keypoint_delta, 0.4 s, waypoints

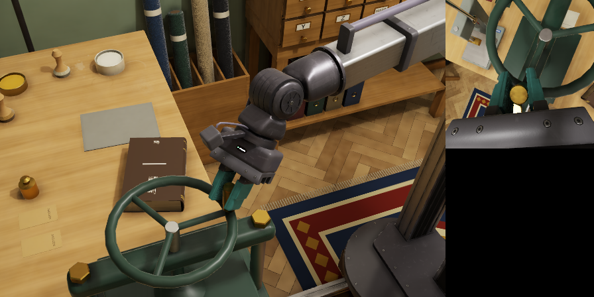R 6 659 507, -42 75 -51, -77 1 64, 22. Base. Camera 1024, 0 73 68, 100 0 0

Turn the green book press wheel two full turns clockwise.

R504500446495500503502499498
